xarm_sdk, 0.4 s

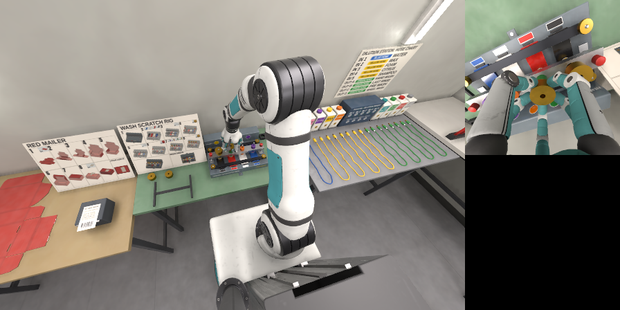R 551 40 146, 8 2 -100, 97 21 8, 37, tips 0 -27 145, 25 -8 146, 16 21 146, -15 21 145, -25 -8 145. Base. Head -14 54. Camera 13 169 837, 56 -14 -81, -25 -97 0
arm.set_servo_cartesian([550.8, 40.1, 146.2, 175.4, -0.3, 102.4])
arm.set_gripper_position(198)
arm.move_thumb(0.0, -26.6, 145.2)
arm.move_index(25.0, -8.2, 145.7)
arm.move_middle(15.7, 21.0, 145.8)
arm.move_ring(-15.4, 21.4, 145.4)
arm.move_little(-24.6, -8.2, 145.3)
base.move(0.0, 0.0, 0.0)
head.move(-14.3, 54.4)

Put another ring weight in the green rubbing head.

arm.set_servo_cartesian([551.0, 40.0, 138.2, 175.4, -0.3, 102.4])
arm.set_gripper_position(118)
arm.move_thumb(0.0, -6.6, 135.0)
arm.move_index(-5.0, -0.8, 127.6)
arm.move_middle(-5.2, -2.2, 127.8)
arm.move_ring(5.4, 0.2, 128.4)
arm.move_little(3.4, 0.9, 128.2)
base.move(-0.2, 0.0, 0.0)
